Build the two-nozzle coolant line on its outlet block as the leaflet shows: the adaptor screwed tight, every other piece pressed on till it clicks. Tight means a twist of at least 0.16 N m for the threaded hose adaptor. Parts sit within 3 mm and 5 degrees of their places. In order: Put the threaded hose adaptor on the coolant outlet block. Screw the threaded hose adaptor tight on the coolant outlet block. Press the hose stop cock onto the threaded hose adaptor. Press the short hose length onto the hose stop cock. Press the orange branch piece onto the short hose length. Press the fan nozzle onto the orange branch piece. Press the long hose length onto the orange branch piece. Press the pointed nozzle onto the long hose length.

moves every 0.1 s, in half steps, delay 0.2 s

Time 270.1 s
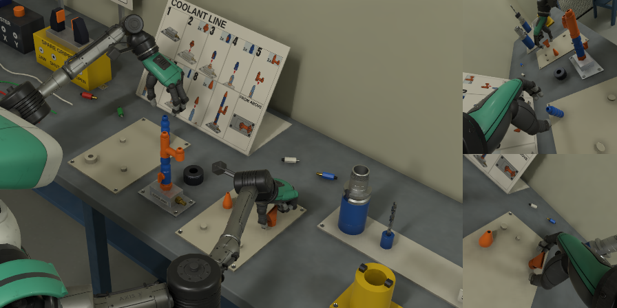C538 R530802579504600505558493581051t515514624i524579625m506580625r490541566l478539560e489750475 L463778654500600500413500550052t515487625i524420625m506420625r490459566l479461560e385756618

hold
hold
hold
hold
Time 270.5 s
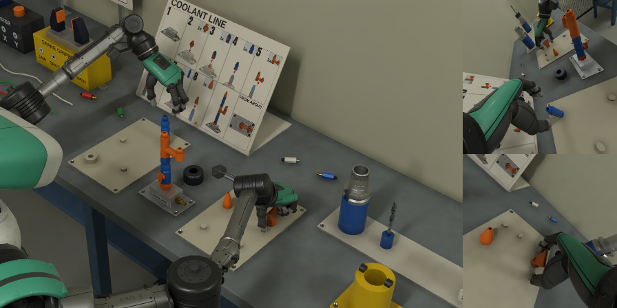C538 R530804579504600505558493581051t515514624i524579625m506580625r490541566l478539560e489751475 L463778654500600500413500550052t515487625i524420625m506420625r490459566l479461560e385756618

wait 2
Rt500503500i500497500m500498500
Rt500505500i500495500m500496500
Ri500495500
Rt500504500i500495500m500496500
Rt500504500i500495500m500496500
Ri500495500m500496500
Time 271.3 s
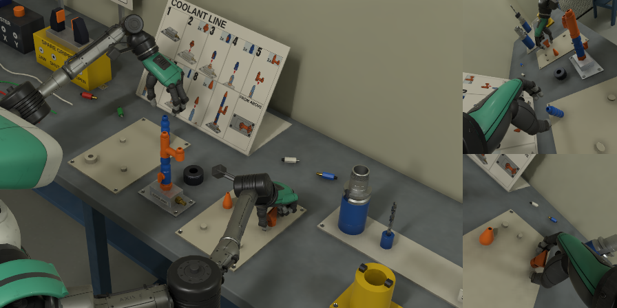C538 R530803579504600505558493581042t515518624i524575625m506576625r490541566l478539560e489751475 L463778654500600500413500550052t515487625i524420625m506420625r490459566l479461560e385756618

Rt500503500i500495500m500496500
Rt500503500i500495500m500496500
Rt500504500i500495500m500496500
Rt500504500i500495500m500496500
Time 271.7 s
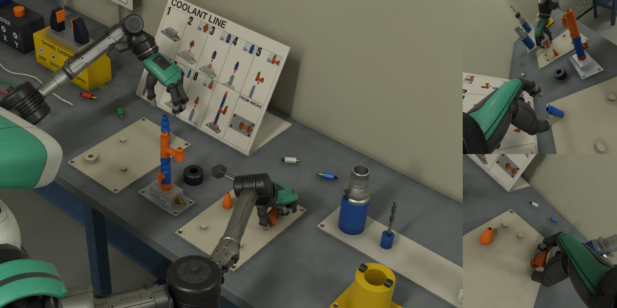C538 R530803579504600505558493581031t515523624i524567625m506570625r490541566l478539560e489751475 L463778654500600500413500550052t515487625i524420625m506420625r490459566l479461560e385756618

Rt500504500i500495500m500496500
Rt500504500i500495500m501496500
Rt500504500i500495500m501496500
Rt500499500i500499500m500496501
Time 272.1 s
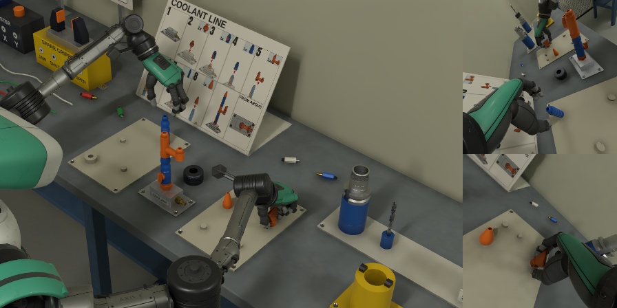C538 R530803579504600505558493581023t515526624i524562626m506566625r490541566l478539560e489751475 L463778654500600500413500550052t515487625i524420625m506420625r490459566l479461560e385756618

Rm500496501
Rm500495500
Rm500494500
Rt500502500i500498500m500499500
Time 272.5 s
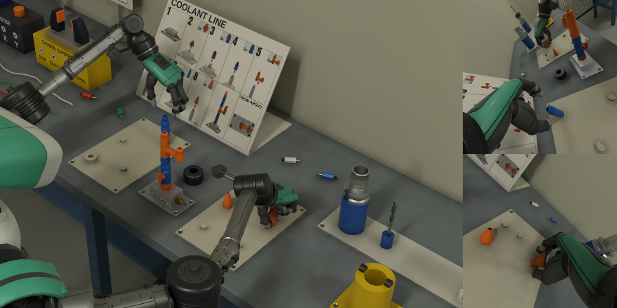C538 R530803579504600505558493581021t515526624i524561626m506561626r490541566l478539560e489751475 L463778654500600500413500550052t515487625i524420625m506420625r490459566l479461560e385756618

Rt500509498i499495498m500498498r500500499l501501499
Rt501515497i499493498m499496497r500500497l501500497
Rm499495497l501500497
Rr500500497l501500497
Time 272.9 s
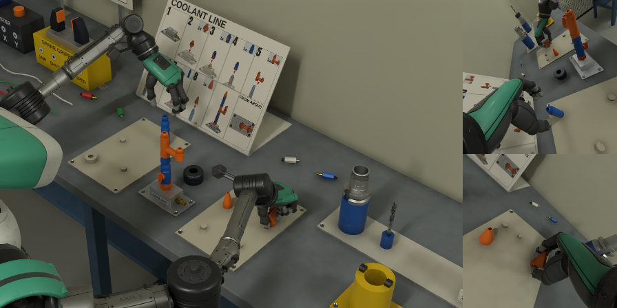C538 R530803579504600505558493581018t515526624i524559625m507559625r490541566l479539559e489751475 L463778654500600500413500550052t515487625i524420625m506420625r490459566l479461560e385756618

Rt501511497m500494498r500500497l501500497
hold
Rr500500497l500500498
hold
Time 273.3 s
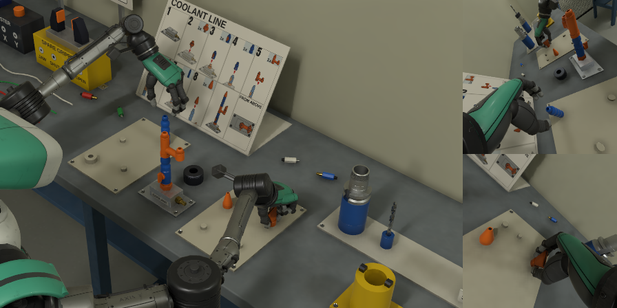C538 R530803579504600505558493581017t515528624i524560626m506559625r490540562l479539555e489751475 L463778654500600500413500550052t515487625i524420625m506420625r490459566l479461560e385756618

Rr500501497l500501498
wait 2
R498496501r500501498l500501499
R498492501
R500484500
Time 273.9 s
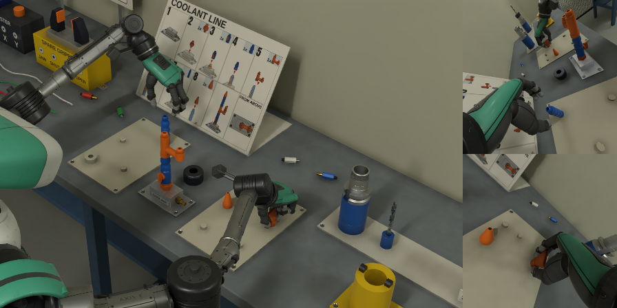C538 R530803579504600505558493581017t515528624i524560626m506559625r490541558l479540552e489751475 L463778654500600500413500550052t515487625i524420625m506420625r490459566l479461560e385756618

R499476498m500495498r499501499l500501499
R499468498
R500462500
R502454499
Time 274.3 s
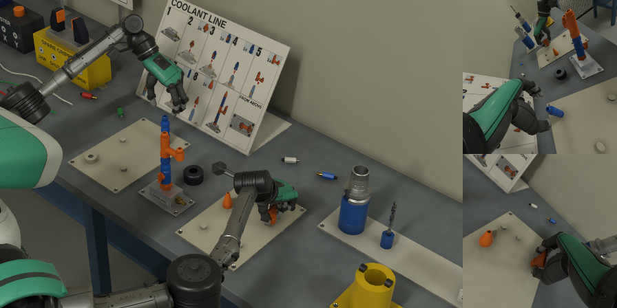C538 R530801579504600505558493581017t515528624i524560626m506559625r490542557l478541551e489750475 L463778654500600500413500550052t515487625i524420625m506420625r490459566l479461560e385756618

R499450498
R500446497
R500440497
R499436498
